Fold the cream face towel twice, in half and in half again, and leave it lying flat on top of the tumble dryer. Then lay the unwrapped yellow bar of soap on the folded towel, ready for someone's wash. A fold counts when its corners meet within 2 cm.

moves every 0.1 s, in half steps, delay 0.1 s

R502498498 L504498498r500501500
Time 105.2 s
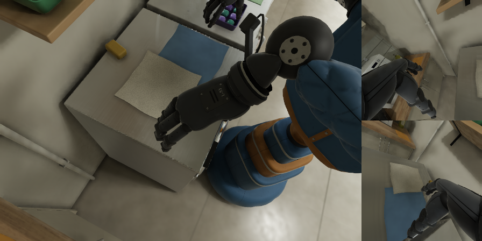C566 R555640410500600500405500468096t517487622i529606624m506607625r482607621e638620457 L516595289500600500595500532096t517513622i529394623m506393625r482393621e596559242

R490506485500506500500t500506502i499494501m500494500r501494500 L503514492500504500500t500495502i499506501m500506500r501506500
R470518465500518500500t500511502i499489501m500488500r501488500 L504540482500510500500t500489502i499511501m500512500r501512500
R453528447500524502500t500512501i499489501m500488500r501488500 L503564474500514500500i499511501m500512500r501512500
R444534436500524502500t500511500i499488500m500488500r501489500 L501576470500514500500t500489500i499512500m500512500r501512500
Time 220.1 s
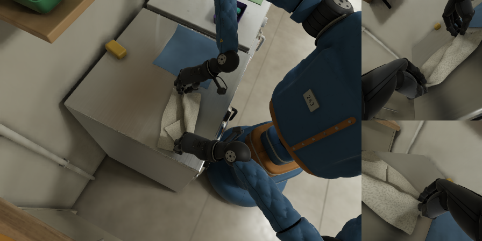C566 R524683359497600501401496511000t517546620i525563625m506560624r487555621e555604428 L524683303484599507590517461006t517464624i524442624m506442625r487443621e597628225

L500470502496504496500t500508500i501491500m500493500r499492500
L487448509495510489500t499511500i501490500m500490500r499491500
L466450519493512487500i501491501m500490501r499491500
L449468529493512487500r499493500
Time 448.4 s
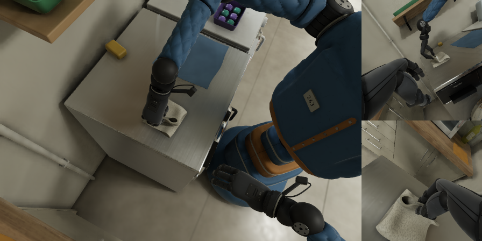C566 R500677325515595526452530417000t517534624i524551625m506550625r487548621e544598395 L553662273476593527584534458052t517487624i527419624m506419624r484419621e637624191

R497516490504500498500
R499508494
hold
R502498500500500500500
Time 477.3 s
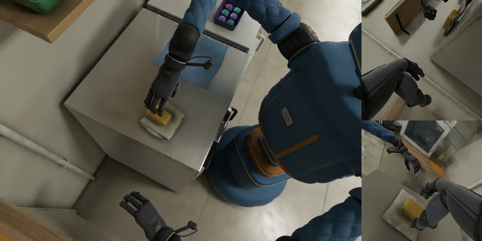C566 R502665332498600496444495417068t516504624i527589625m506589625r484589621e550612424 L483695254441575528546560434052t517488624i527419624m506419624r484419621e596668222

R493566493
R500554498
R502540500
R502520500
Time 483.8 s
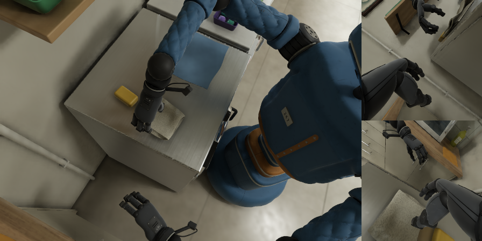C566 R495671323511598517446521419060t517508624i527585625m506585625r484585621e541609401 L483695254441575528546560434052t517488624i527419624m506419624r484419621e596668222

hold
R505512494500502500500t500502500i500498500m500498500r500498500
R505530488500506500500m500499500e492506479
R505544486502510500500t501508500i500495500m500497499
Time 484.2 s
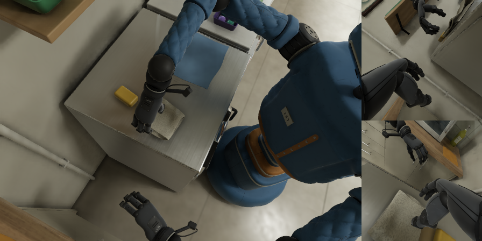C566 R495675322512598517444521420058t517509624i527583625m506584625r484584621e541609400 L483695254441575528546560434052t517488624i527419624m506419624r484419621e597668222

R505544486500510500500t501500500i500499500m500499500r500499500
R505540492t500506500i500496500m500497500
R502530496t500498500i500502500m500500501
R502514498m500501500
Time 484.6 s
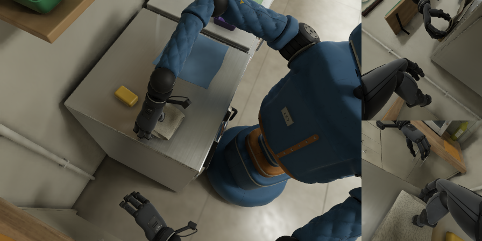C566 R496683320513598517441521422051t517513624i527580625m506582625r484583621e539611398 L483695254441575528546560434052t517488624i527419624m506419624r484419621e596668222

R502502500m500501500
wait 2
Rt500499500
hold
R502500502
Rt499499499
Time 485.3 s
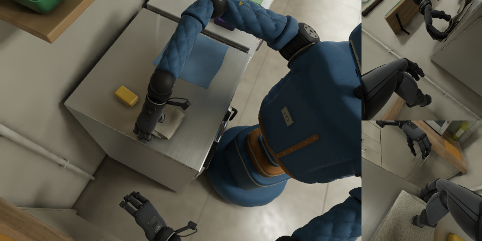C566 R496684320513598517441521422055t517511624i527583625m506583625r484583621e539613397 L483695254441575528546560434052t517488624i527419624m506419624r484419621e597668222

hold
Rt499499499
hold
Rt500503501i500497500m500497500r500497500
R506498503t500505501m500498500r501494500
R506498505t500503501i500498500m500498500r500498500
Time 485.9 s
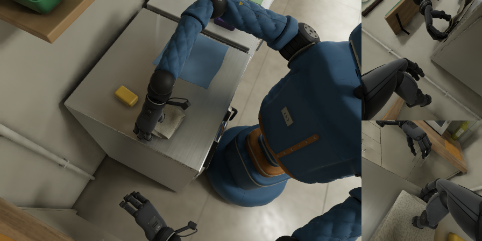C566 R496684320513598517441521422055t516510623i527582625m506582625r484583621e539613398 L483695254441575528546560434052t517488624i527419624m506419624r484419621e597668222

R505498507502500500500r500495500
R506498505t501505499i500497499m500497499r500495500
R508496505t500501500i500498500r500498500
R507494507498500502500t500504500i500495500m500495500r500496500
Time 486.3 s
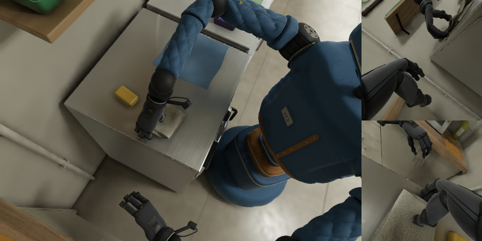C566 R496685321513598518441522422047t517515624i526579624m506579624r485576621e539612399 L483695254441575528546560434052t517488624i527419624m506419624r484419621e596668222

R505494507493500505500t500504500m500495500
R505494507489500509500i500495500r500495500
R507492507487500509500t500504500i500495500m500495500r500496500
R507492507489500509500t500504500i500495500m500495500r500495500e506496519
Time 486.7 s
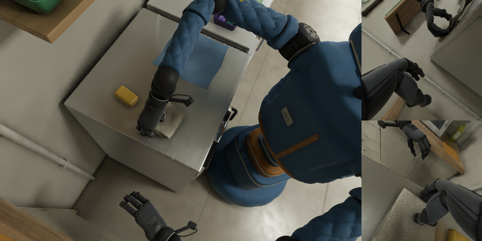C566 R497684322509599512440515421039t517519624i526574625m506574624r485572621e541612404 L483695254441575528545560434052t517488624i527419624m506419624r484419621e596668222

R508496505493500505500t500504500i500496500
R506496505496500504500t500504500i500496500m500496500
R504498502t500505500
Rt500505499m500499500r500496500
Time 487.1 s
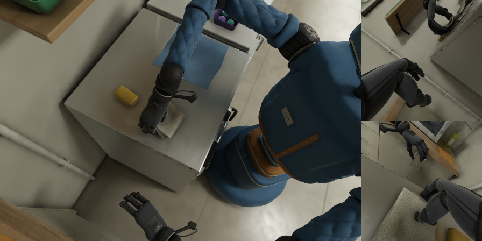C566 R498683323505600507440509421029t517523624i525569625m506569624r486568621e542611407 L483695254441575528546560434052t517488624i527419624m506419624r484419621e596668222

Rt501512497i500494498m500497499r500495500
Rt502518495i499490497m500495498r500495500
Rt501514497i499492498m500495499
Rt501507499r500498500
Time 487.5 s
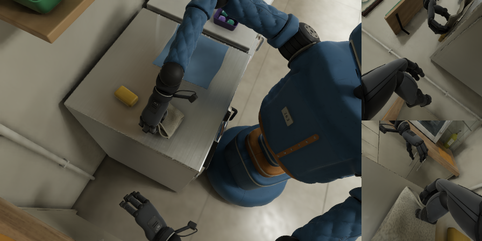C566 R498683323505600507440509421011t518536621i525562623m506565623r486563621e542611407 L483695254441575528546560434052t517488624i527419624m506419624r484419621e596668222

Rt500500501i500499501r500498500
Rt500497501r500497500
Rt499496501i500499500r500497500
Rm500499501r500497500
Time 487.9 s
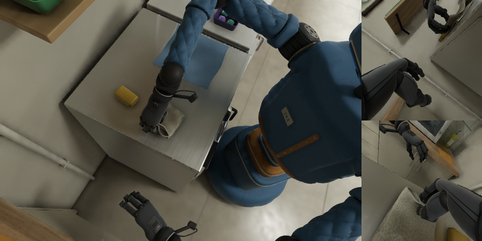C566 R498683323505600507440509421010t518536622i525561624m506563623r486560621e542611407 L483695254441575528546560434052t517488624i527419624m506419624r484419621e596668222

Rt499496501i500501500
Rt500496501i500501501m500500501
Ri500501501
Rt500497501
hold
R504498502
R506498505i500501500r500502500
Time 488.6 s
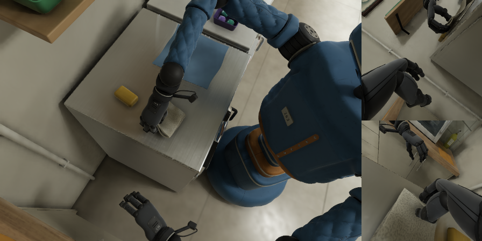C566 R498683323505600507440509421015t517531623i525562624m506563625r486558621e542611407 L483695254441575528546560434052t517488624i527419624m506419624r484419621e596668222

R506496505r500503500
R506496505t500506499i500496499m500498499r500499500
R508496505t501513497i499492498m500496499
R507496507t502516495i499491497m500495498
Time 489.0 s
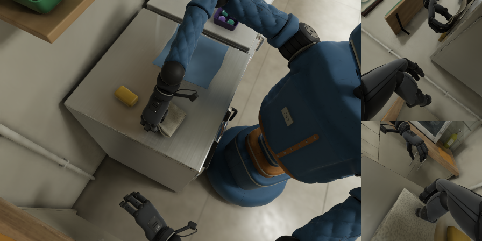C566 R499683324505600507440509421008t517535622i525559624m506561624r486558621e542611408 L483695254441575528546560434052t517488624i527419624m506419624r484419621e596668222

R506496505498500500500i499493498m500495499r500498500
R508496505496500502500t501511496i499493498r500498500
R508496505496500504500
R506496505t501512496i499492498m500496499r500498500
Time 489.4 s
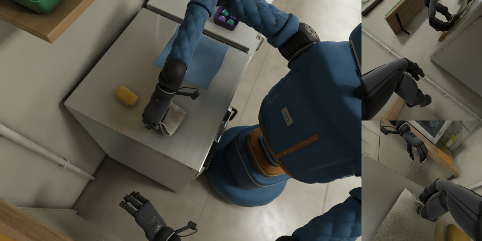C566 R500682325504600505440506421004t517538622i525558624m506559624r487556621e543611411 L483695254441575528546560434052t517488624i527419624m506419624r484419621e596668222

hold
Ri499491497r500498500
R504494502t502513496m500496499
R504484504
R505476507t502514495i499491497r500499499
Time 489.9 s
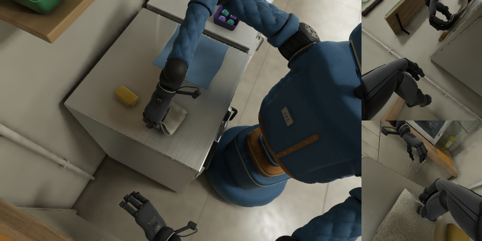C566 R500682325504600505440506421003t517538622i525558624m506558624r487555622e544611411 L483695254441575528546560434052t517488624i527419624m506419624r484419621e596668222

R505472509i499490497m500495498r500498499
R503470508502500500500
R503472508t502514495
R504478504
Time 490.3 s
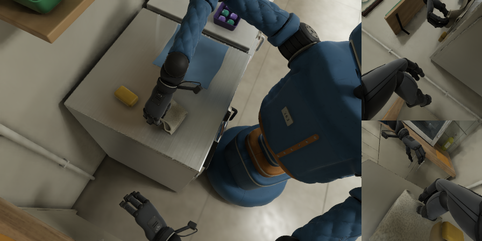C566 R500676327504600505440506421003t516538622i524557624m506557624r487553621e545609413 L483695254441575528545560434052t517488624i527419624m506419624r484419621e596668222

R504486502t502515495
Rr500499500
Ri499490497m500496499
hold
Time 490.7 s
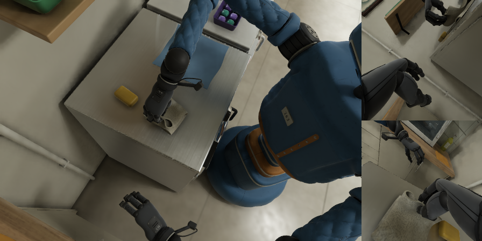C566 R500674328504600505440507421002t516538623i524557625m506556624r487552621e546609414 L483695254441575528546560434052t517488624i527419624m506419624r484419621e596668222

Ri499489496m500495498r500499500
Rt503516494
Rr500499500
Rr500499500
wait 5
R504496502
R505488509500500498500
R506480515502502496500
R508476519504502496500
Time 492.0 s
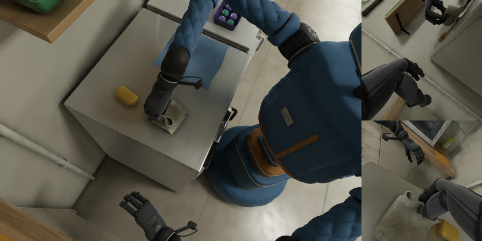C566 R501672329505600506439508421002t516538623i524557625m506556624r487551621e546608415 L483695254441575528546560434052t517488624i527419624m506419624r484419621e596668222

R512478521e509488509
R512478521504500498500
R512480521504502496500
R512480523504502496500
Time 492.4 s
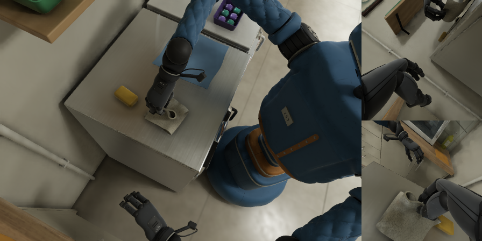C566 R503668334507599509439511422002t516538623i524557625m506556624r487551621e549606418 L483695254441575528546560434052t517488624i527419624m506419624r484419621e596668222

R510484521504500496500
R503500506507500495500
R495520491509502495500
R492528481509502493500
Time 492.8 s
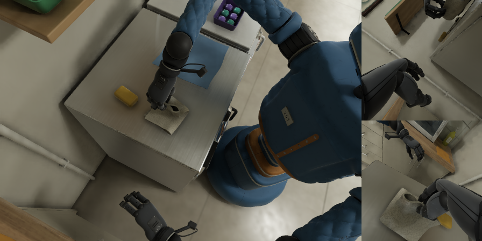C566 R503669336511599513439517423002t516538623i524557625m506555623r487551621e548606417 L483695254441575528546560434052t517488624i527419624m506419624r484419621e596668222

R490526481509502493500
R490524481509502495500
R492520481509502495500
R497510488
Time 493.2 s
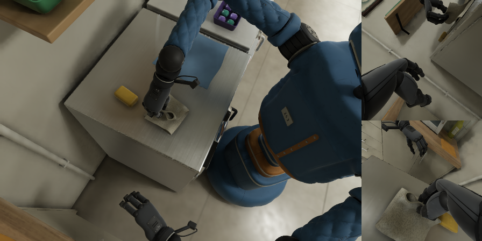C566 R501674333515597519439524425002t516538623i524557625m506555623r487551621e545607411 L483695254441575528546560434052t517488624i527419624m506419624r484419621e596668222

R500502496
hold
hold
hold
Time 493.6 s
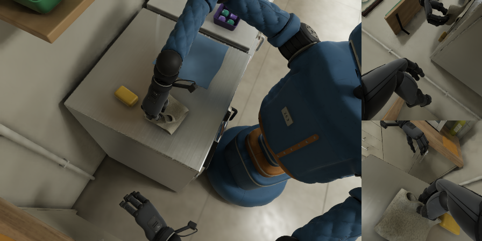C566 R501675332516597520439526425002t516538623i524557625m506555623r487551621e544607408 L483695254441575528546560434052t517488624i527419624m506419624r484419621e597668222

R500500496502498500500
R499504490502496498500
R497506488502496496500
R497508490504496496500
